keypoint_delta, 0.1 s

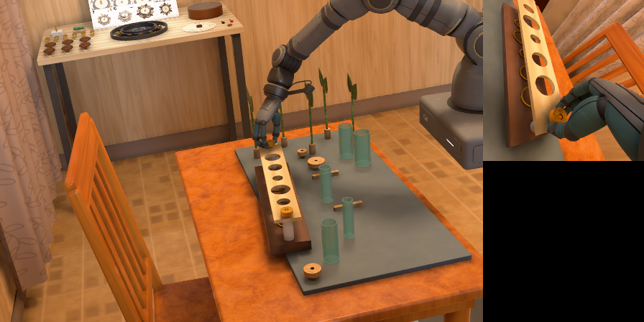R -8 731 1614, 0 100 0, -70 0 -71, 21, tips 13 22 104, 17 55 105, 3 55 105. Base. Camera 845, -5 43 90, 99 11 0

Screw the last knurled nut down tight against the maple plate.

R500500500493501485507501514t501509498i500494498m500497499 B500500500
